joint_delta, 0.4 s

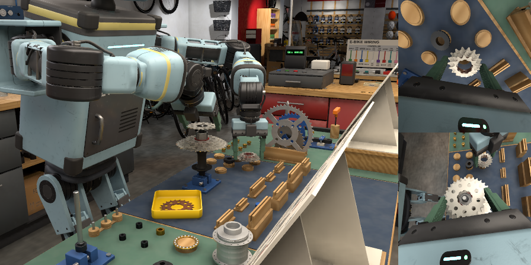R joints 102 33 -96 119 -82 46 -19, 354 26 187, -10 64 -76, 99 15 0, 87. L joints 99 46 -107 109 80 -72 2, 427 222 48, 0 0 -100, 88 47 0, 75. Torso joints 493. Camera 833 -931 451, -44 86 -26, 89 45 0

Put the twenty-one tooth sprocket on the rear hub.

R491500493500488493500490 L500500500500500500500490
